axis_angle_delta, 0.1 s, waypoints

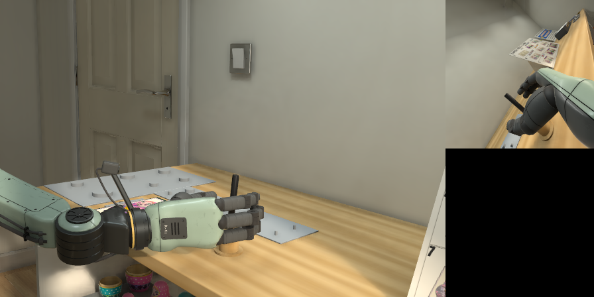R 319 -698 898, 100 -7 -1, -7 -99 8, 70, tips 20 11 148, 27 100 150, 5 101 150, -16 102 146. Camera -414 -1090 1140, 86 48 -18, 49 -87 3

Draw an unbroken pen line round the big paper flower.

position: -0.2 0.0 0.0; gripper: 6.9; thumb: 0.0 0.2 0.0; index: 0.0 -0.1 0.0; middle: 0.0 -0.1 0.0; ring: 0.0 -0.2 0.0
